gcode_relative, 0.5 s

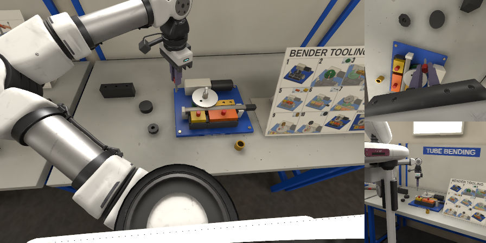R 655 -12 159, 0 1 -100, 87 49 1, 15. Base. Head -4 56. Camera 241 -5 514, 56 -4 -83, -7 -100 0

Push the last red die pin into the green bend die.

G91 G1 X-26.6 Y-80.6 Z-12.5 A-0.2 B0.3 C5.1 S0.0
